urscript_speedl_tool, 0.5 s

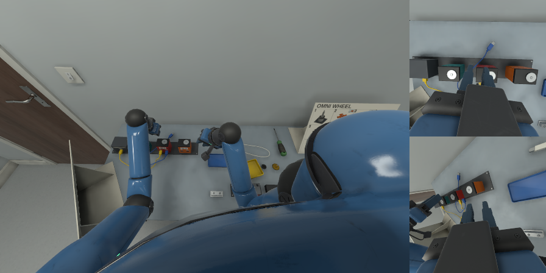R -13 587 359, -43 83 35, 84 51 -18, 23. L -260 630 442, -3 93 37, 98 9 -17, 23. Base. Head -22 56. Camera 1580, 0 83 55, 100 0 0

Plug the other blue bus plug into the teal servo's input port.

speedl(in_tool([0.000, 0.000, 0.000, 0.00, 0.00, 0.00]), a=5) # right
rq_move(193) # right
speedl(in_tool([0.000, 0.000, 0.000, 0.00, 0.00, 0.00]), a=5) # left
rq_move(193) # left
set_base([-0.002, -0.004, -0.255])
set_head([0.00, 0.00])
